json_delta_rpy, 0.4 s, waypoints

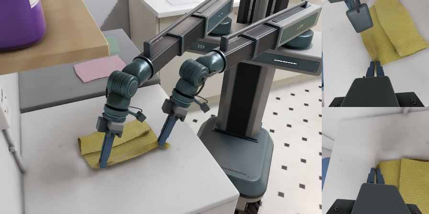R 882 -279 30, 46 -10 -88, -66 -71 -26, 4. L 733 -158 30, 40 -26 -88, -80 -57 -19, 5. Camera 1352 100 675, -73 -31 -61, -39 92 0

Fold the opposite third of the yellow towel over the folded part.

{"right": {"position": {"x": -0.4, "y": -1.6, "z": 2.3}, "rotation": {"roll": 1.4, "pitch": -1.5, "yaw": 0.2}}, "left": {"position": {"x": -0.3, "y": -1.3, "z": 2.2}, "rotation": {"roll": 0.5, "pitch": -1.4, "yaw": 0.7}, "grip": 0.09}}
